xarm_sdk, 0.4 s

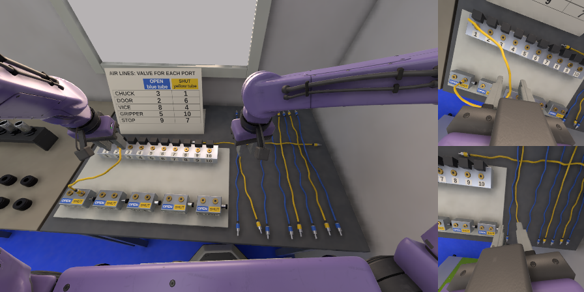R 402 -90 1091, 9 2 -100, 21 -98 0, 25. L 446 318 1074, 21 2 -98, 9 -100 0, 35. Base. Camera 124 -2 1487, 60 -2 -80, -3 -100 0
right.set_servo_cartesian([402.4, -90.1, 1091.3, -179.9, -5.0, 12.1])
right.set_gripper_position(226)
left.set_servo_cartesian([445.9, 318.4, 1074.3, 180.0, -11.9, 5.1])
left.set_gripper_position(319)
base.move(0.0, 0.0, 0.0)

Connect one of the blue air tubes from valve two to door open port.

right.set_servo_cartesian([402.7, -90.1, 1091.1, -179.9, -5.0, 12.1])
left.set_servo_cartesian([444.0, 318.5, 1038.9, 180.4, -11.9, 11.0])
